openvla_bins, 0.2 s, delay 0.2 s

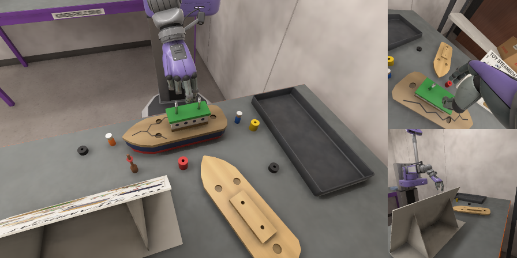R -17 -105 563, 2 61 79, 30 75 -58, 44, tips 15 18 122, 23 77 123, 6 77 123, -8 32 78, -18 32 70. Base. Camera 574, 1 -62 -79

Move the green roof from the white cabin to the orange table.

128 128 128 128 128 128 122 128 127 128 128 130 128 128 129 128 128 128 129 128 128 128 128 128 128
